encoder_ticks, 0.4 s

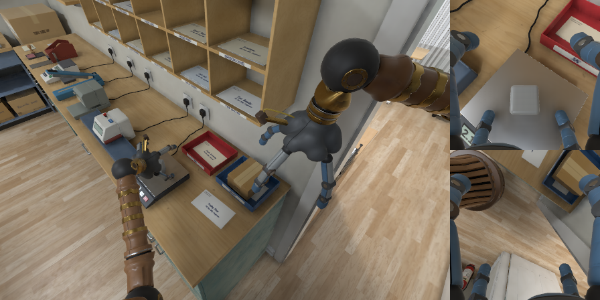R joints 55 90 -71 137 100 -96 140, 477 -162 457, 6 11 -99, 56 -83 -5, 195, tips 0 -110 179, 109 0 179, 0 109 179, -109 0 179. L joints -22 12 40 102 14 -68 106, 796 323 121, 74 -10 -66, 37 -76 53, 173, tips 0 96 179, 97 0 180, 0 -96 180, -96 0 180. Torso joints 511. Camera 117 0 897, 69 1 -72, 2 -100 0
2673,3067,1235,3610,3189,951,3636,195,0,-110,179,109,0,179,0,109,179,-109,0,179,1795,2185,2507,3212,2212,1277,3260,173,0,96,179,97,0,180,0,-96,180,-96,0,180,511

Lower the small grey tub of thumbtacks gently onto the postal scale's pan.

2673,3067,1235,3610,3189,951,3636,195,0,-110,179,109,0,179,0,109,179,-109,0,179,1800,2202,2503,3234,2200,1242,3265,182,0,100,179,100,0,179,0,-100,178,-100,0,178,511
